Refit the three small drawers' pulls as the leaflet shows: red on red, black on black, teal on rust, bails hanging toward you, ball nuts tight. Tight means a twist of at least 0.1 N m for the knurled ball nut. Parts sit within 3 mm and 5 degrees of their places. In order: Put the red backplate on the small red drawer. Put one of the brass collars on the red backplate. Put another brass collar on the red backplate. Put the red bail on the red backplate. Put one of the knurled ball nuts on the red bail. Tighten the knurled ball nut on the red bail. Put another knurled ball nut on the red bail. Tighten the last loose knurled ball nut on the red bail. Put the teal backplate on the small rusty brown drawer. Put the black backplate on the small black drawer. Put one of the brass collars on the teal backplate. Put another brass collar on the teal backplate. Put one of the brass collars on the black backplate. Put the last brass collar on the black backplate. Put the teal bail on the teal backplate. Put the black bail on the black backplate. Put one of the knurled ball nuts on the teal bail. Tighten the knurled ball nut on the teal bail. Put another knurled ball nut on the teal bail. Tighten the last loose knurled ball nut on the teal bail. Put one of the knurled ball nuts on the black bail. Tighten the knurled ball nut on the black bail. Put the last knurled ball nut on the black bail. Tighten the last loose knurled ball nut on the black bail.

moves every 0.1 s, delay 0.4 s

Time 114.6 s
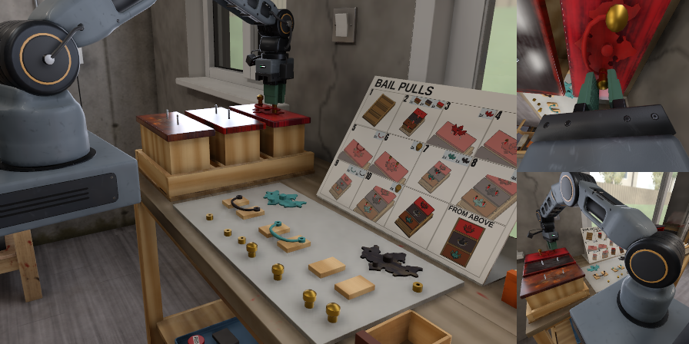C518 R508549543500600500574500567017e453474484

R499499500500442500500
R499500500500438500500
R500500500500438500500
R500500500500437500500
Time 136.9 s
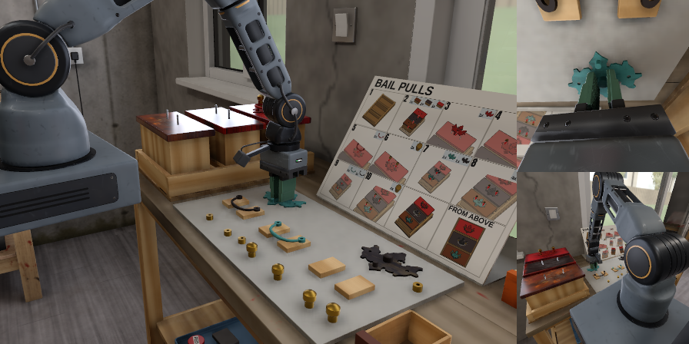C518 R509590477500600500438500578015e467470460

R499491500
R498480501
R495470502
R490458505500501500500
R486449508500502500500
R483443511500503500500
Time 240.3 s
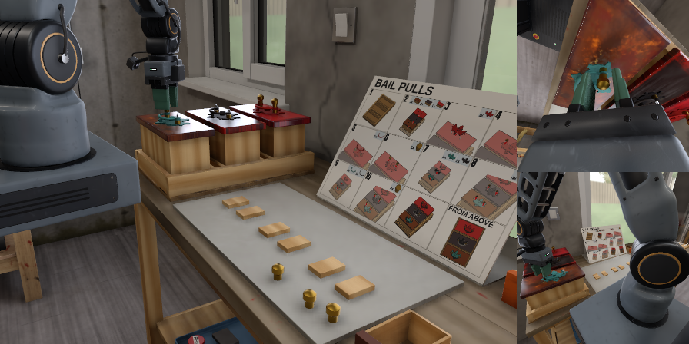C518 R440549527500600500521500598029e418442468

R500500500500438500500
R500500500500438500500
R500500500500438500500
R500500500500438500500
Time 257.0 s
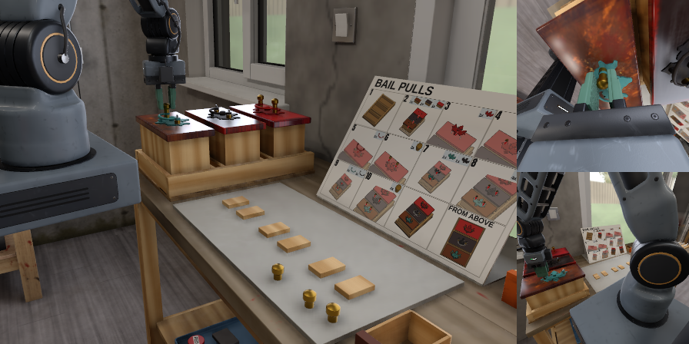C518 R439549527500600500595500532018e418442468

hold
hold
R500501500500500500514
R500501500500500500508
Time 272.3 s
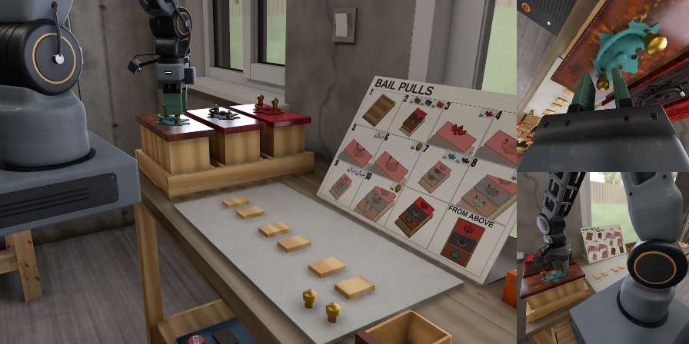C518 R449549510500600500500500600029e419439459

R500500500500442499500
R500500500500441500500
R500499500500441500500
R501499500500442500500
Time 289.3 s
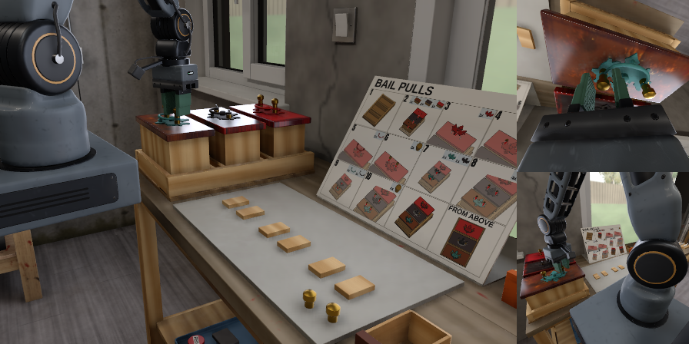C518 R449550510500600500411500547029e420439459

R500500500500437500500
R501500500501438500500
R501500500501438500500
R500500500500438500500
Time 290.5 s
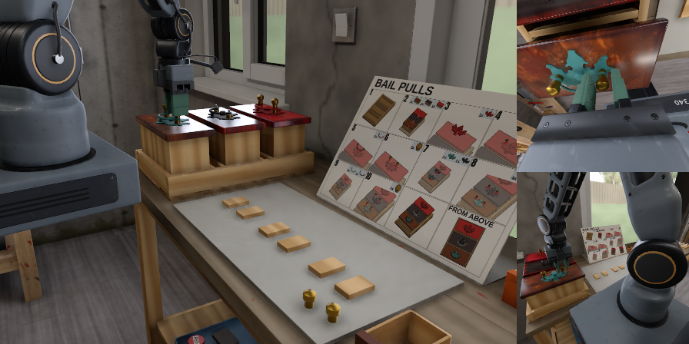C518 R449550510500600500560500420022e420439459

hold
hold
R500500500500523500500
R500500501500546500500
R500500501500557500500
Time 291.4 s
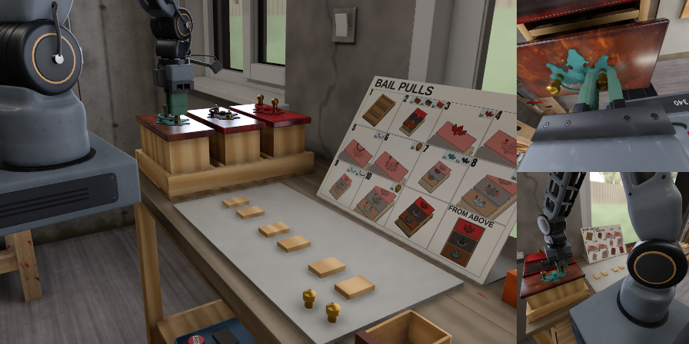C518 R449550510500600500543500410017e420439459

R500500500500558500500
R500500500500558500500
R500501500500558500500
R500501500500558500500
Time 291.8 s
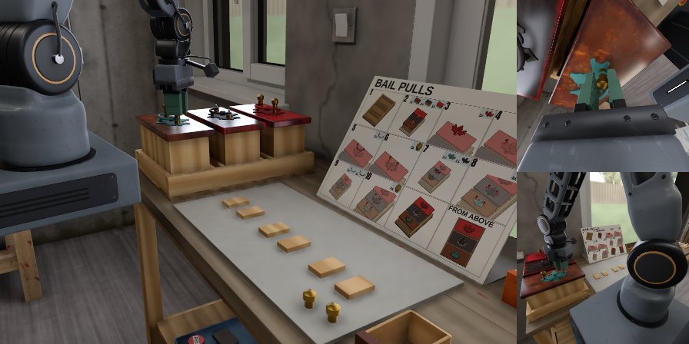C518 R449550510500600500462500407017e420439459

R500501500500558500500
R500501500500558500500
R500501500500557500500
R500501499500557501500
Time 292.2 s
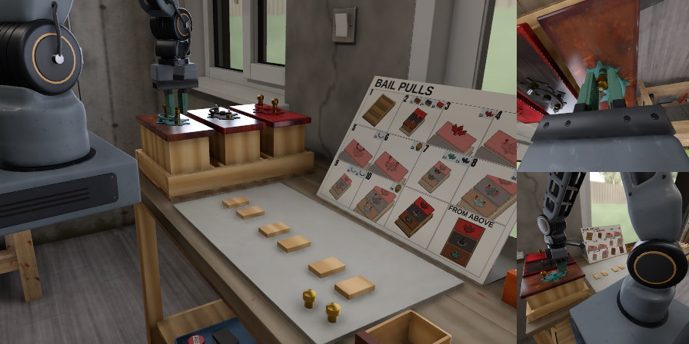C518 R449550510500600500406500466017e420439459

R500501499500558501500
R500501500500558500500
R500501500500557500500
R500501500500558500500
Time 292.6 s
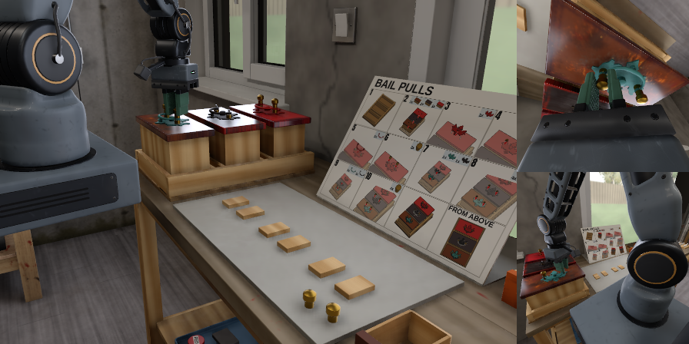C518 R449550510500600500411500546017e420439459

R500501499500557500500
R500501500500558500500
R500501500500558500500
R500500500500557500500
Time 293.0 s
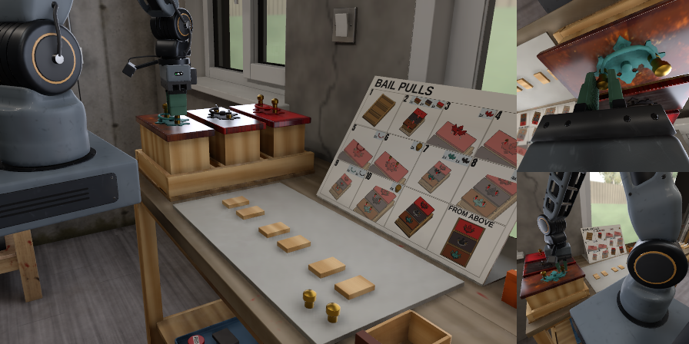C518 R449550510500600500465500594017e420439459

R500500500500557500500
R500500500500558500500
R500500500501554500500
R500501500501535500500
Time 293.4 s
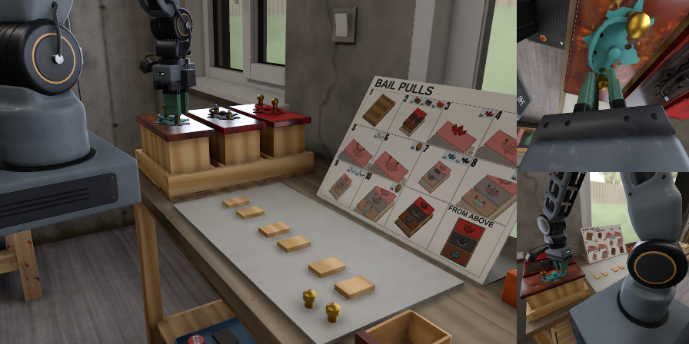C518 R449550510500600500555500584017e420439459

R500501500500514500500
hold
hold
R500500500500514500500
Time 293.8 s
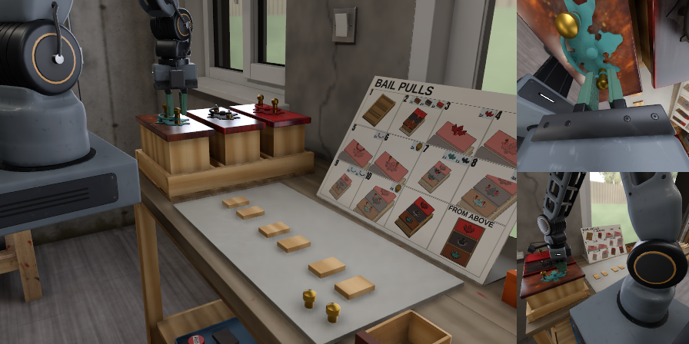C518 R449550510500600500596500528018e420439459

R500500500500528500500
R500500500500535500500
R500500500500533500500
R500500500500522500500
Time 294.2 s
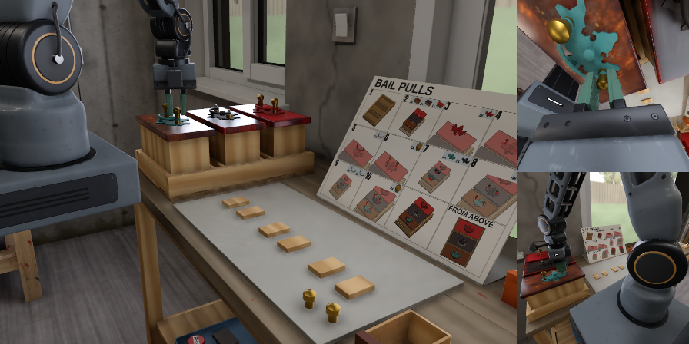C518 R449550510500600500599500515018e420439459

hold
hold
hold
R500500500500500500514
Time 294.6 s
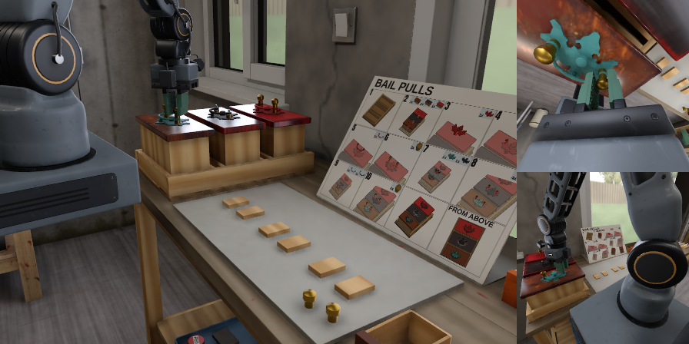C518 R449550510500600500595500469018e420439459

R500500500500500500508
hold
hold
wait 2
R500498500
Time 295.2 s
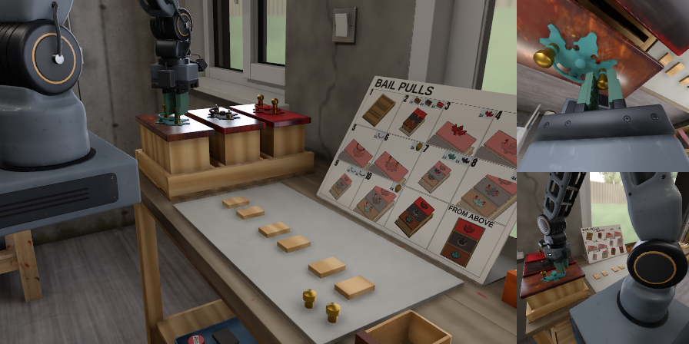C518 R449550510500600500594500466019e420439459

R500494500500499500500
R502488496500496500503
R506483489500490500500
R512484477500483500500
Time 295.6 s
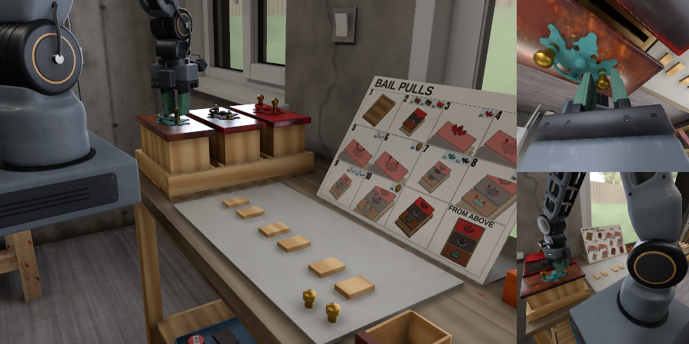C518 R449550510500600500594500466025e420439459

R519488464500475500500
R524493453500469500500
R528497447500467500500
R530500443499466500500
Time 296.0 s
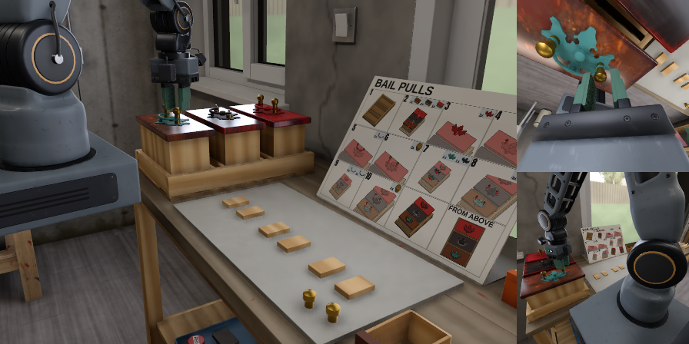C518 R450545508500600500596500473028e418437455

R531500440499465500500
R531501440499465499500
R530503441499466499500
R530508442499466499500
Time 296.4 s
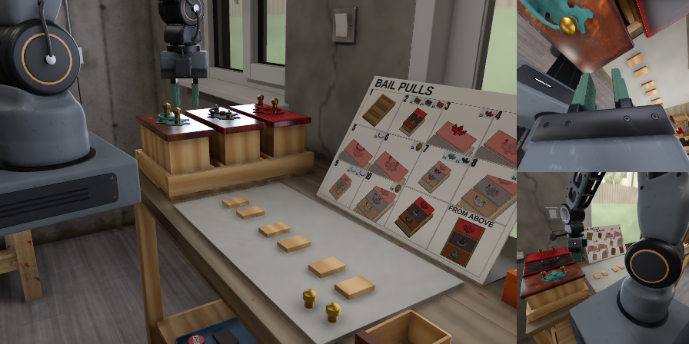C518 R459542490500600501599500513028e416435445

R531514442499465500500
R531518442499465500500
R529522443499466499500
R528523443499466499500
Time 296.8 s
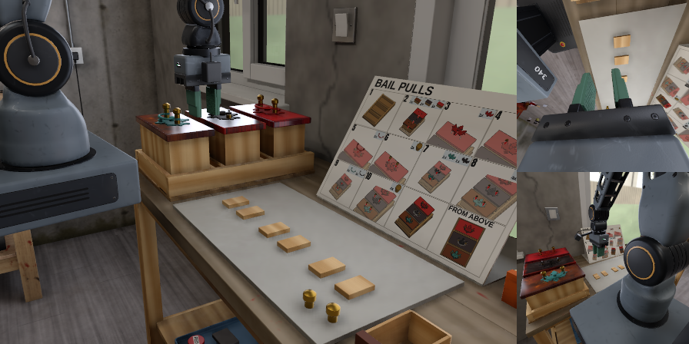C518 R471542465500600501581500559028e415434439

R530522443499466499500
R531521443499465499500
R530521444499465499500
R529523444499466500500
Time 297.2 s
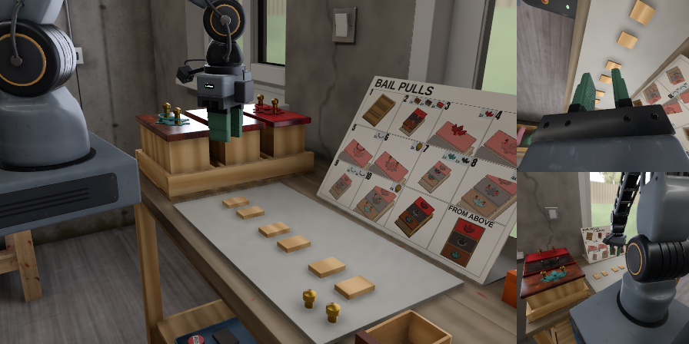C518 R483549441499600501543499590028e427436436

R529524445499466500500
R529525445499465499500
R529525447499466499500
R526525453499469499500
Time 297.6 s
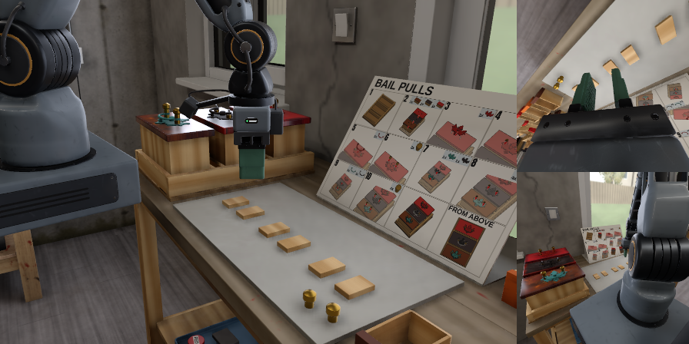C518 R494558418500600501494499600028e442443427

R522526460499474500500
R516525471499482500500
R510524482499489499500
R505519492500495499500
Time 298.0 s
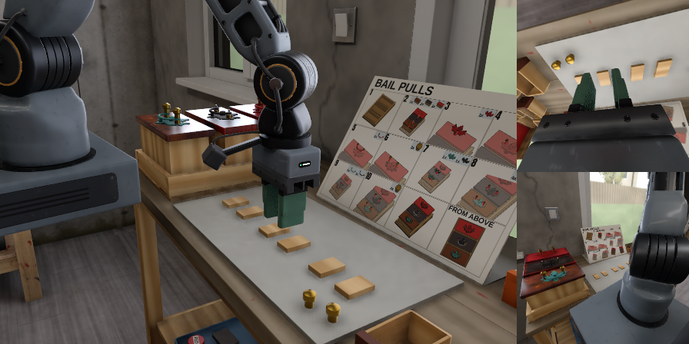C518 R506568395500600501448499585028e455454415

R502511498
R501505500
R500502500
hold
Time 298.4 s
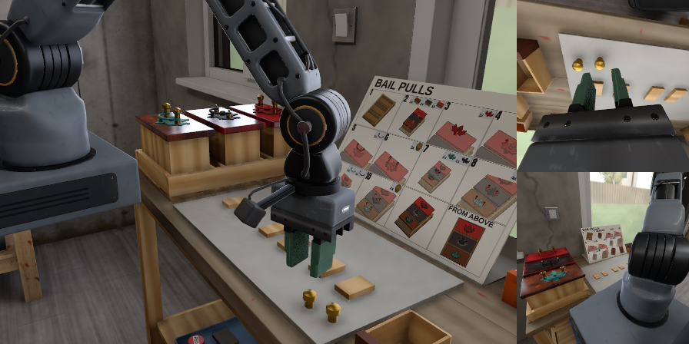C518 R512578382500600500426500567028e462465407

R500500500
hold
R500502500
R500506500
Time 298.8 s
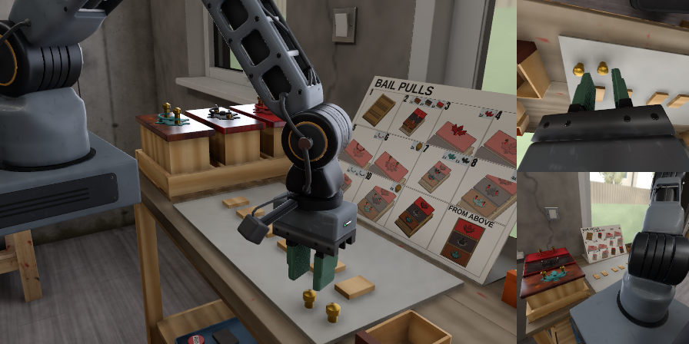C518 R513581381500600500425500566028e463467406

R500512499
R500518499
R500518499
R500512499
R499506499
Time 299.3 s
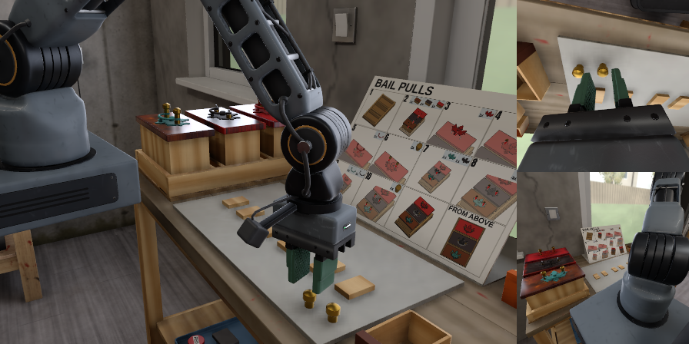C518 R513582381500600500425500566028e464468405

hold
hold
R500500500500500500472
hold
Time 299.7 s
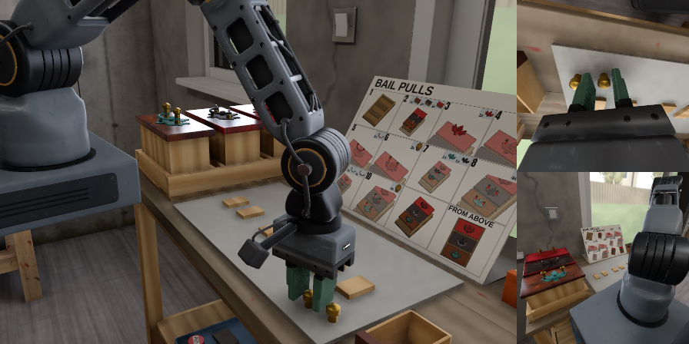C518 R513589381500600500425500566028e466472404

hold
hold
hold
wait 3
R500496501
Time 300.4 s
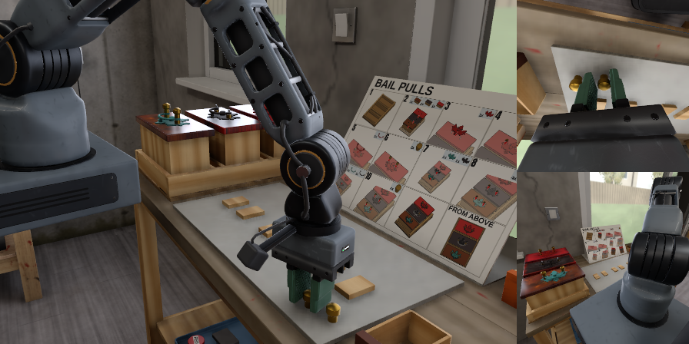C518 R513589381500600500425500566019e466472404

R500491502499499500500
R498484508499496500500
R495478516500491500500
R492473529500483500500
R489472542500476500500
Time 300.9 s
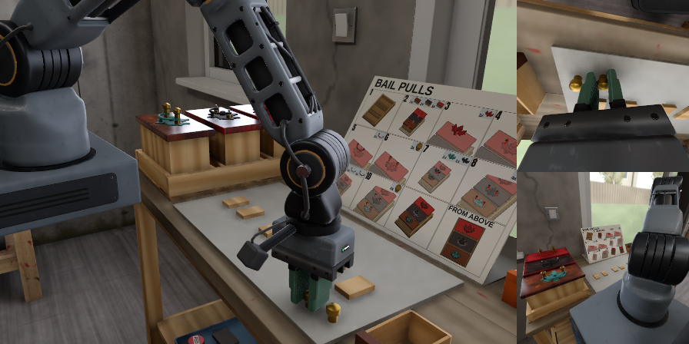C518 R513589381500600500425500566017e466472404

R486474552500472501500
R484475558501469501500
R483478559501467501500
R482479559501467500500
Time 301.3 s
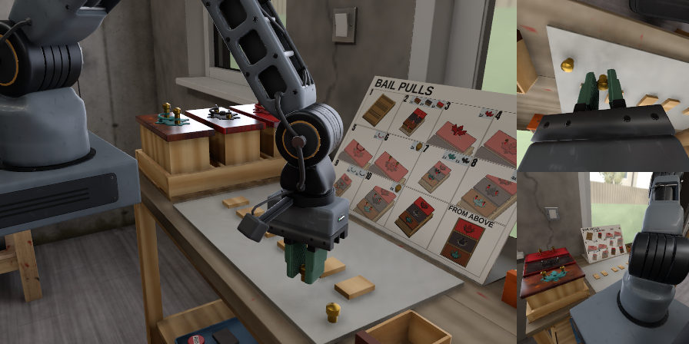C518 R511582385500600500419501559017e463464409

R482479558501467500500
R482477558500467500500
R481476560500466501500
R482477560501467501500
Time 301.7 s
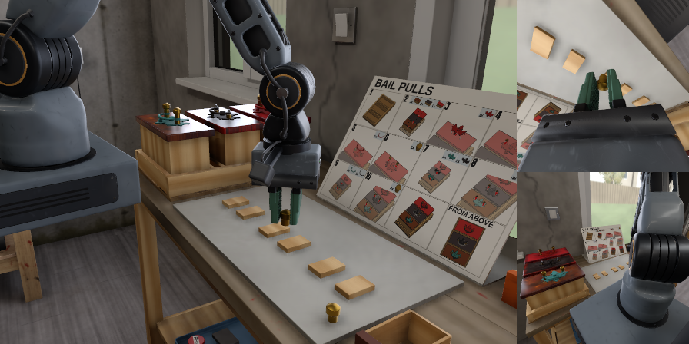C518 R505570410500600500401500515017e455452422

R483478559501468501500
R484479559501467500500
R484478559501467500500
R484477560501467500500
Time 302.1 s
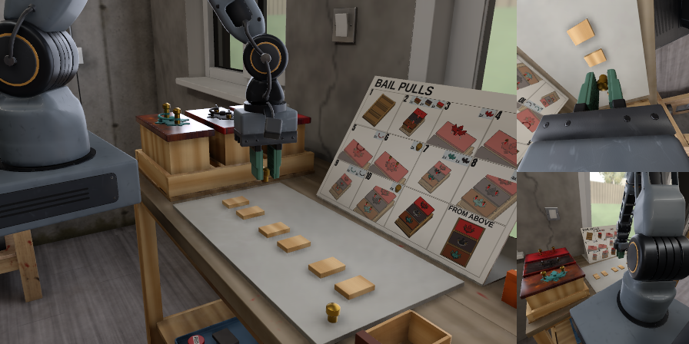C518 R498560435500600499405500467017e445444435

R484477559501467501500
R484478560500467501500
R484482561500467500500
R484487561501467500500
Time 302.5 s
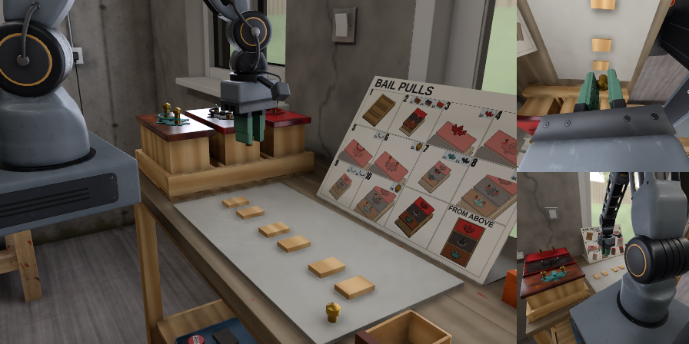C518 R492553457500600499427500432017e435440443

R484492562501467501500
R484495563501467501500
R483497564501467500500
R483498564501467500500
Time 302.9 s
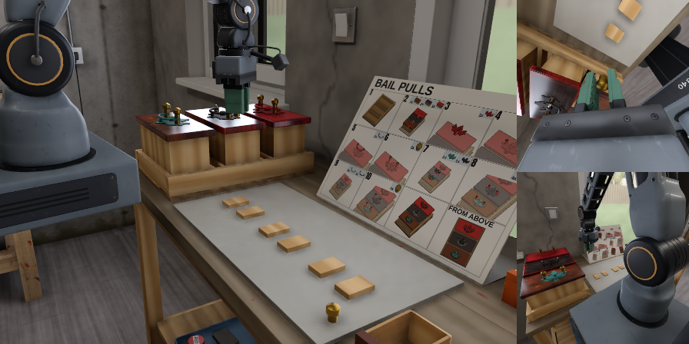C518 R485543484500600499471499404017e429439449

R483499564501467500500
R484501562500468501500
R485504555500470500500
R488506543501474500500
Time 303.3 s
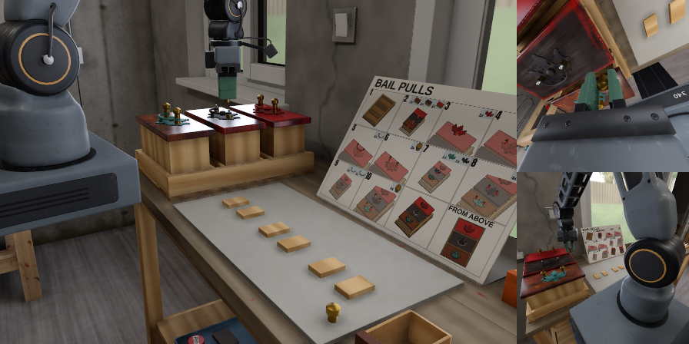C518 R479540507500600499513499401017e430442460

R492507529501480500500
R496508516501488500500
R498507508501494500500
R500506503
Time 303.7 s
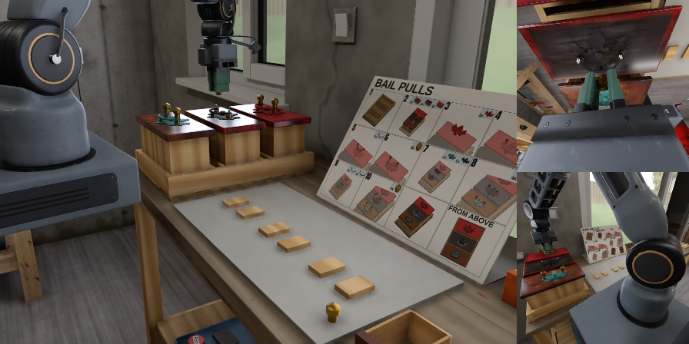C518 R472540535500600499560499420017e431449473

hold
R500503500
R500502500
hold
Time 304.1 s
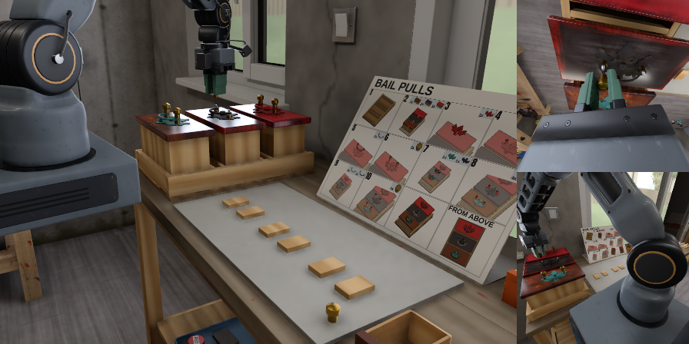C518 R469543543500600500575500434017e432453479

hold
hold
R501503499
R501505499
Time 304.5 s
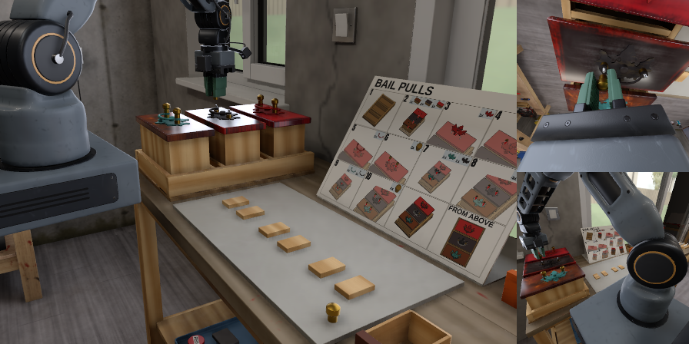C518 R469545544500600500576500435017e432453479

R501506499
R500505499
R500505499
R500505499500502500500
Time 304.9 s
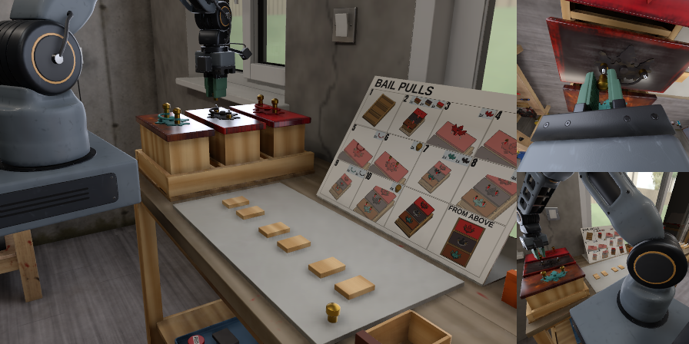C518 R469545544500600500576500435017e432454480

R500505500500512500500
R500505500500524500500
R500505499499540500500
R501502499500553500500
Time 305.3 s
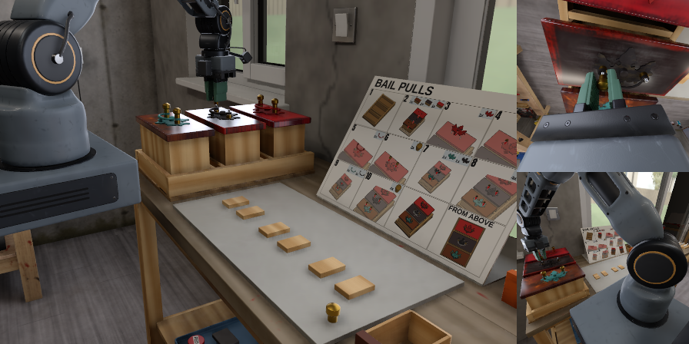C518 R470548543500600500575500434017e433454480

R500502499500560500500
R500501499500561500500
R500501499500561501500
R500501499500561501500
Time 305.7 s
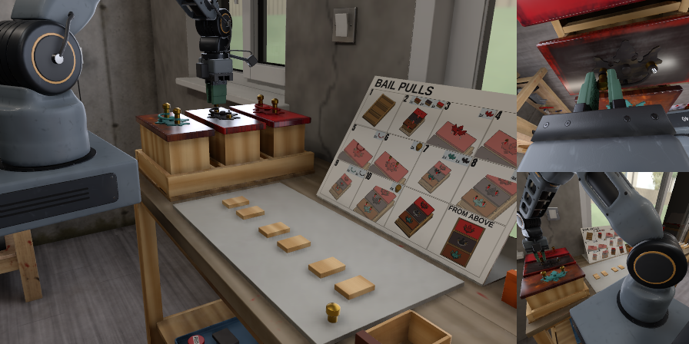C518 R470549543500600500541500409017e433455481

R500501499500561500500
R500501499499561500500
R500501499499561500500
R500501499500560500500
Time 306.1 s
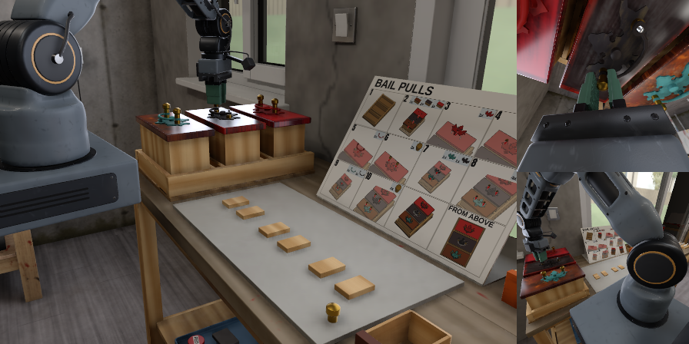C518 R469549543500600500456500410017e433455481

R500501499500561500500
R500501499500561500500
R500501499500560500500
R500501499500561500500
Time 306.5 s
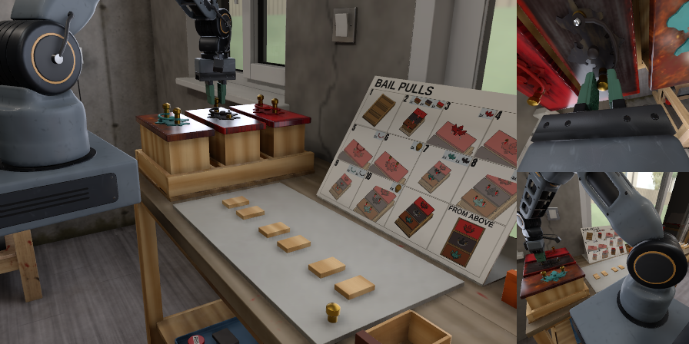C518 R469549543500600500403500476017e433455481

R500502499500561500500
R500502500500560500500
R500502500500561500500
R500501500500561501500
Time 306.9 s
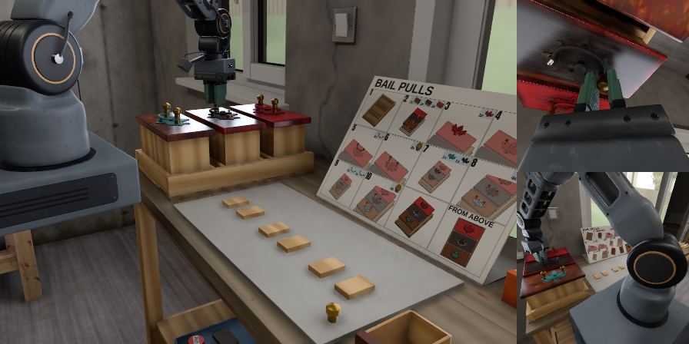C518 R469549543500600500419500559017e433455480

R500501500500561501500
R500501500500561500500
R500501500500560500500
R501501500500561500500
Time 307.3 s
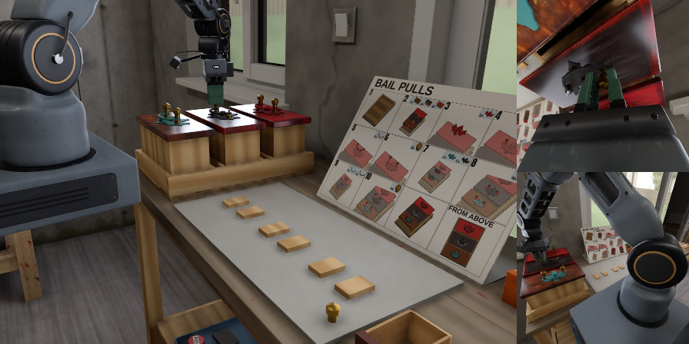C518 R469549543500600500494500600017e433455481

R501501500500561500500
R501501500500561500500
R501499499500560500500
R501497499500556500500
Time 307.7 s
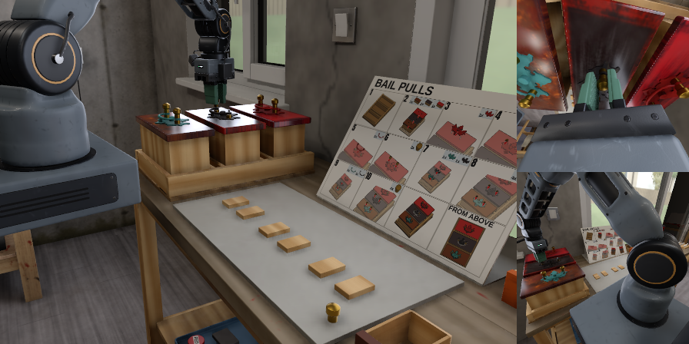C518 R469549543500600500573500568017e433455481

R501497499500537500500
R500497500500514500500
hold
hold
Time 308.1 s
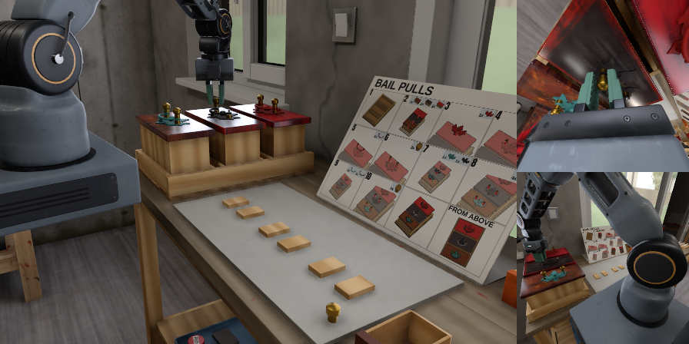C518 R469549543500600500599500488017e433455481

R500499500500500500514
R500499500500496500512
R500500499500476500500
R500499498500455500500
R500499498500444500500
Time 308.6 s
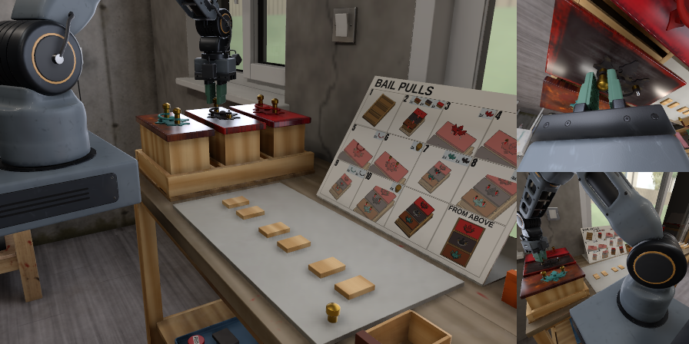C518 R469549543500600500594500467017e433455481

R500500499500442500500
R500501500500441500500
R500501500500442500500
R500500500500442500500
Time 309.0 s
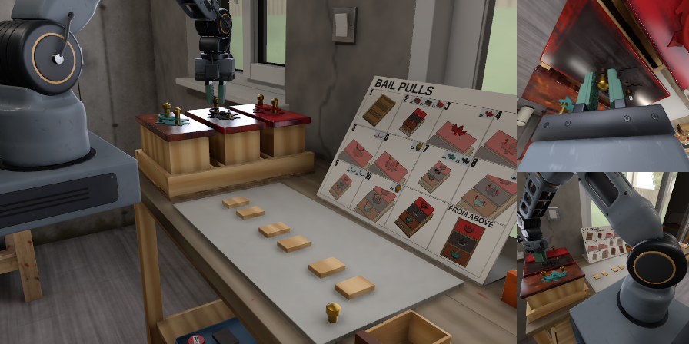C518 R469549543500600500600500499023e433455481

R500500500500442500500
R500499500500442500500
R500500500500441500500
R500500500500442500500
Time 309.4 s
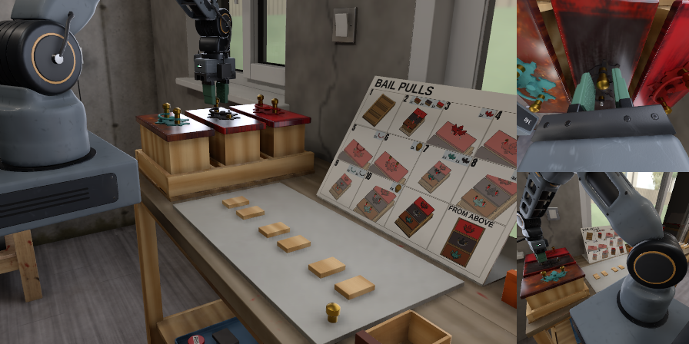C518 R469549543500600500575500566029e433455481

R500500500500441500500
R500500500500441500500
R500500500500442500500
R500500500500442500500
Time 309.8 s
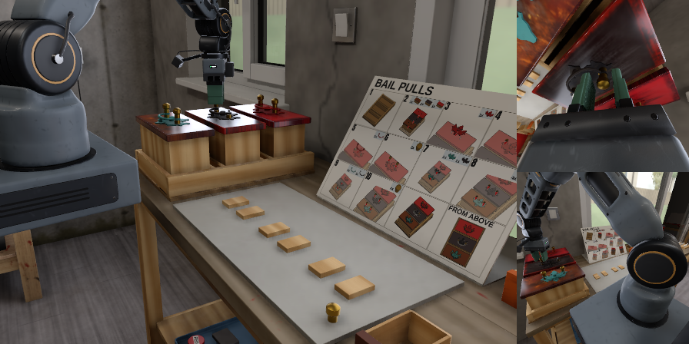C518 R469549543500600500491500600029e433455481

R500500500500442500500
R500500499500442500500
R501500500500442500500
R501500500500442500500
